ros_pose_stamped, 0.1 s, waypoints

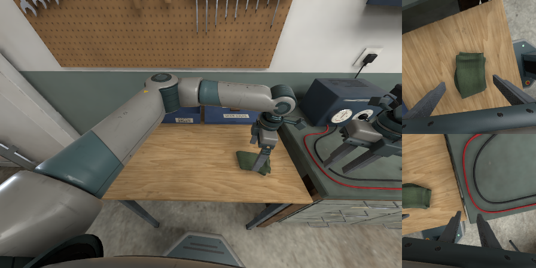R 407 -410 142, 0 0 -100, -29 -96 0, 42. L 487 -179 65, 0 0 -100, -100 9 0, 128. Base. Head 6 46. Camera 134 6 534, 68 8 -73, 11 -99 0
right_pose: {position: {x: 0.4070, y: -0.4100, z: 0.1421}, orientation: {x: -0.989, y: 0.149, z: 0.000, w: 0.001}}
right_gripper: {position: 0.0421}
left_pose: {position: {x: 0.4866, y: -0.1792, z: 0.0648}, orientation: {x: 0.674, y: -0.739, z: 0.001, w: 0.002}}
left_gripper: {position: 0.1280}
base: {forward: 0.0000, left: 0.0000, turn_left: 0.000}
head: {pan: 0.112, tilt: 0.808}

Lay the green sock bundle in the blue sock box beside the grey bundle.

right_pose: {position: {x: 0.4062, y: -0.4096, z: 0.1416}, orientation: {x: -0.989, y: 0.149, z: 0.000, w: 0.001}}
left_pose: {position: {x: 0.4878, y: -0.1770, z: 0.0602}, orientation: {x: 0.604, y: -0.797, z: 0.000, w: 0.002}}
head: {pan: 0.108, tilt: 0.809}
